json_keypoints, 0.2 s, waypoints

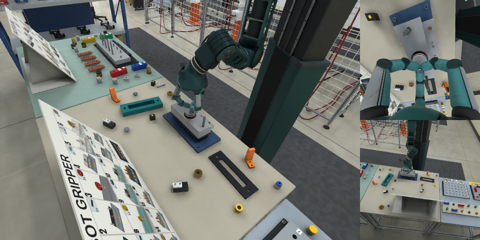R 300 127 101, -2 3 -100, -94 34 3, 5, tips 0 -11 135, 9 5 136, -9 5 136. Base. Camera 433 659 551, -13 -72 -68, -99 14 4
{"arm": {"points": [302.4, 123.4, 221.4, 312.2, 122.7, 101.2, 288.6, 131.1, 101.8], "thumb": [0.0, -11.1, 135.0], "index": [9.3, 5.4, 135.6], "middle": [-9.2, 5.3, 135.7]}, "base": [0.0, 0.0, 0.000]}

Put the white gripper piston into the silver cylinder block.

{"arm": {"points": [302.3, 123.4, 218.4, 309.8, 123.6, 98.2, 291.0, 130.3, 98.7], "thumb": [0.0, -5.6, 130.9], "index": [0.3, -0.1, 128.4], "middle": [0.0, 0.8, 128.6]}, "base": [-0.1, 0.0, 0.000]}
